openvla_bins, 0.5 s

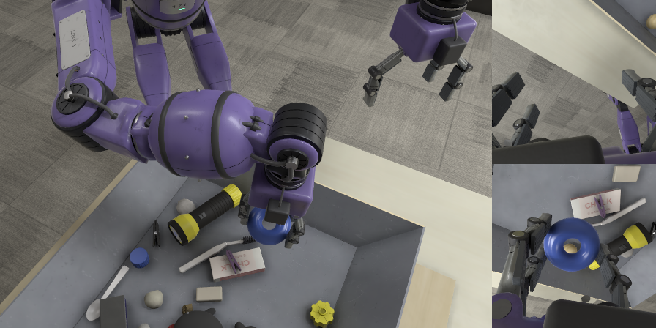R 41 103 698, -10 56 82, -98 -20 2, 73. L 286 -125 703, -1 61 79, -96 23 -19, 128. Camera 756, 1 -61 -79

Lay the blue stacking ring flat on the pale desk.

166 52 176 116 145 146 123 128 128 128 128 128 128 255
